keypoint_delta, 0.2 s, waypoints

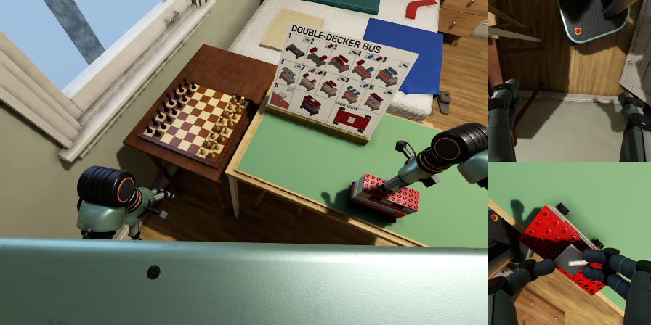R 434 613 240, 0 100 1, 92 -1 40, 31, tips 0 -25 130, 12 23 131, -12 23 131. L -255 619 149, -1 100 0, -38 -1 -92, 126, tips 0 75 145, 12 -74 147, -12 -74 147. Base. Camera 772, 0 89 46, 100 0 0

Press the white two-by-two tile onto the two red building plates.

R497499499515499507488499495t500504498i500496498m500496498 L498501500501499499501499499 B498497486
